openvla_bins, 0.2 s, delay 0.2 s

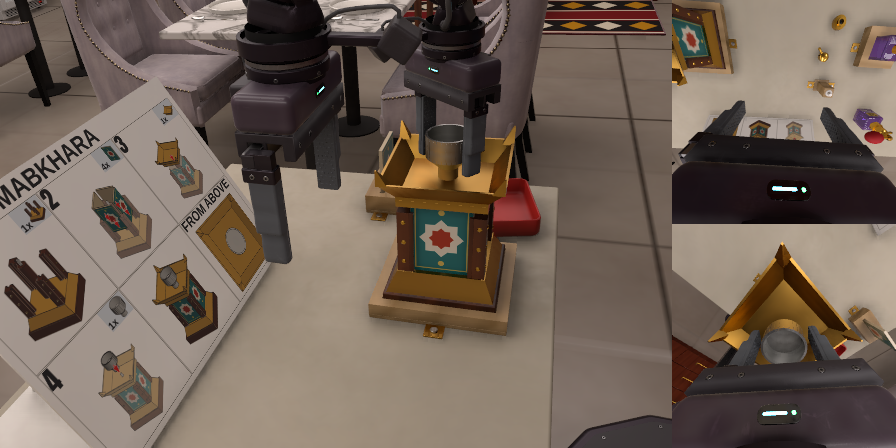R 133 -83 760, 6 86 51, -53 -40 75, 68. L -26 -13 547, 8 85 53, -32 52 -79, 110. Camera 1296, -8 -85 -53

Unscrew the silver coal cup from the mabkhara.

128 128 128 132 168 153 158 128 128 128 128 128 128 255
